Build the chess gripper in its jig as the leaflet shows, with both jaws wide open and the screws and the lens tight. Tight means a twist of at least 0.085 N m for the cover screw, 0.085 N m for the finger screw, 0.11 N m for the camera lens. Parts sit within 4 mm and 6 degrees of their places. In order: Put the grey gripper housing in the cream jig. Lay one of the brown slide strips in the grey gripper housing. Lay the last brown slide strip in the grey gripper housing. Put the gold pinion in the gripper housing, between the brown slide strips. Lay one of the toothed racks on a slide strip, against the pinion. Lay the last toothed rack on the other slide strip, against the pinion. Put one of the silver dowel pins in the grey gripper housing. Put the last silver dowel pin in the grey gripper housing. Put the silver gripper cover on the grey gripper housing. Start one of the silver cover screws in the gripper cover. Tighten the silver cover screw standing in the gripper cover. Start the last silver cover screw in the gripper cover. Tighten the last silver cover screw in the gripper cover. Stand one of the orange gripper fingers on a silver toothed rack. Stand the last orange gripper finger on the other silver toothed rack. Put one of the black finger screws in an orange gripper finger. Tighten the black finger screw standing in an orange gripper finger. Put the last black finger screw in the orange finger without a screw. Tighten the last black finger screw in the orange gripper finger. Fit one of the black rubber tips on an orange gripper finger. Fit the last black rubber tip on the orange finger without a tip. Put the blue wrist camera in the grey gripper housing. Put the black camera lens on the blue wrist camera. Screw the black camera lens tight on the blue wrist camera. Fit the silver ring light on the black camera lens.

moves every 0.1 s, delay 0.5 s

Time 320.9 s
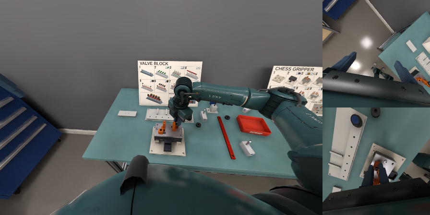C545 R519616337499600501565501424015e591562314 L381553306487596523587500549110e375505220 E490545

R500500500500494500500
R501500500500520500500
R501500500500541500500
R502500500500554500500
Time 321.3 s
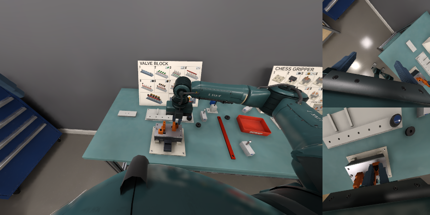C545 R517616337498600500600502501015e590560315 L381553306487596523587500549110e375505220 E490545

R502500500500558500500
R502500499500560501500
R502501498500560501500
R501500498500558500500
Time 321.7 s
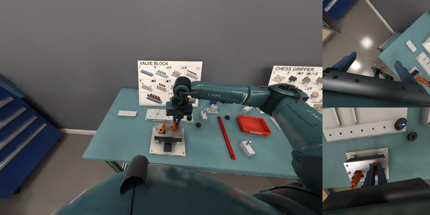C545 R517616337498600500600502497009e590560315 L381553306487596523587500549110e375505220 E490545

R501500498500547500500
R500500499501532500514
R500500500501506500506
R500500500500481500500
